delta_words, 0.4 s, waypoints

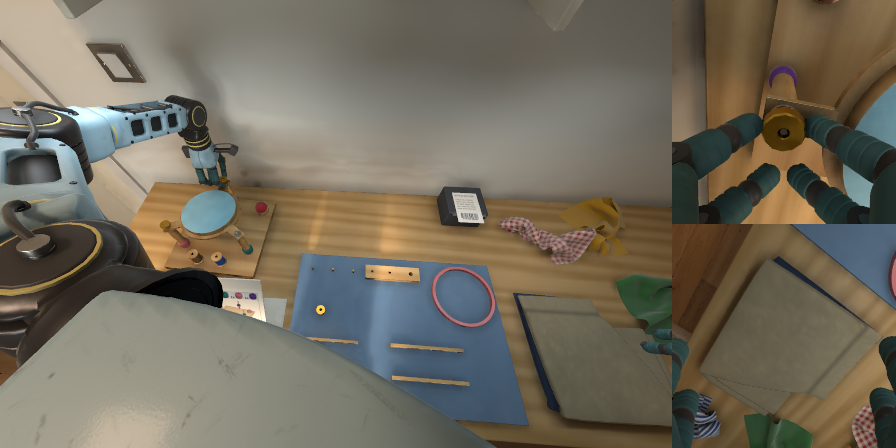R 542 435 5, 0 100 0, -52 0 85, 112, tips 19 -66 131, 19 66 131, -19 66 131, -19 -66 131. L -362 577 528, -7 100 -1, 8 -1 -100, 24, tips 18 20 131, 19 -21 131, -19 -10 131, -19 10 131. Base. Head 29 57. Camera 718, 0 84 54, 100 0 0

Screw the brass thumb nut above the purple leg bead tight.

R right 0i500500500r500500500 L right 3 down 1 away 11 cw 37 close 17t500494499i500509498m500510497r500490497 E500499
